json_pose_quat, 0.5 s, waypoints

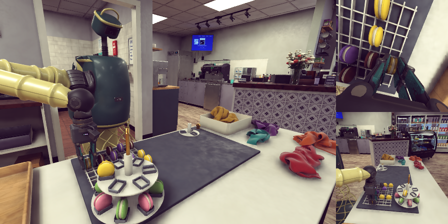R 598 -373 845, 0 0 -100, -17 -99 0, 21. Camera 1190 -568 1180, -66 71 -24, 73 68 2
{"arm": {"position": [0.598, -0.373, 0.845], "rotation": [0.000, -0.997, 0.083, -0.001], "gripper": 0.021}}

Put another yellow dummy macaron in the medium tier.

{"arm": {"position": [0.620, -0.367, 0.892], "rotation": [0.001, -0.992, 0.128, -0.002], "gripper": 0.000}}
